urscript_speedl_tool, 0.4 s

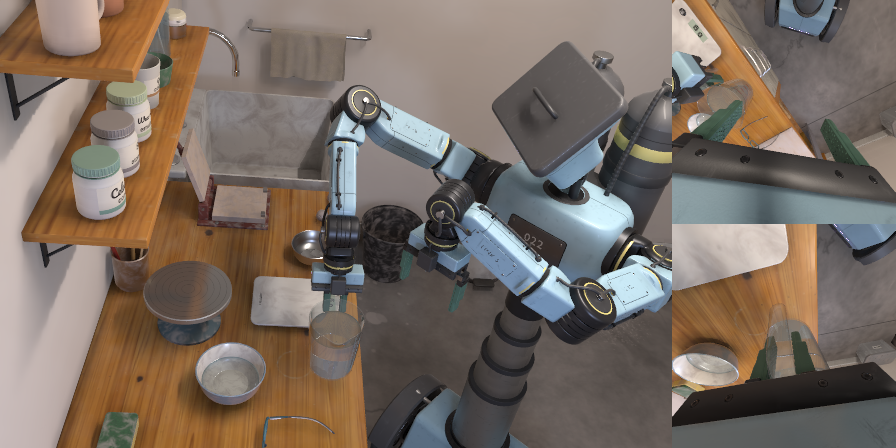R 109 1113 1097, 1 97 -26, 100 0 4, 22. L 277 911 991, 0 100 0, 73 0 -69, 110. Camera 1241, 6 61 79, 99 -10 0

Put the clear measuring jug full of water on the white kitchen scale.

speedl(in_tool([0.187, -0.087, -0.053, 0.01, 0.00, 0.01]), a=5) # right
rq_move(254) # right
speedl(in_tool([0.000, 0.000, 0.000, 0.00, 0.00, 0.00]), a=5) # left
rq_move(0) # left
